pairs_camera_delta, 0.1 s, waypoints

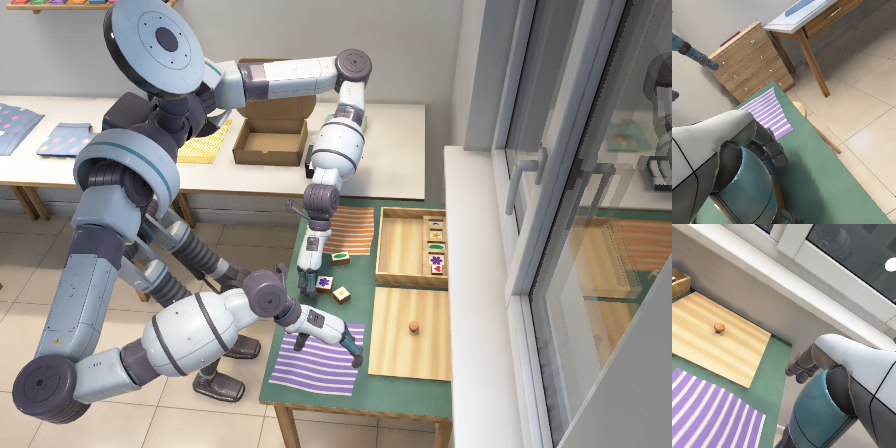R -21 301 1271, 5 70 71, 97 13 -20, 119, tips 21 -13 152, 30 130 154, 6 130 155. L -72 165 1591, 5 70 71, 18 -71 69, 64, tips 21 -16 153, 30 -100 154, 5 -100 155. Camera 1270, -5 -70 -71

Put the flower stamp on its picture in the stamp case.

R: position x=+0 y=+0 z=+0 | L: position x=+14 y=+1 z=-2 rotation rx=+0.0 ry=+0.5 rz=+0.5 grip=+1 thumb thumb_x=+0 thumb_y=+0 thumb_z=+0 index index_x=+0 index_y=+0 index_z=+0
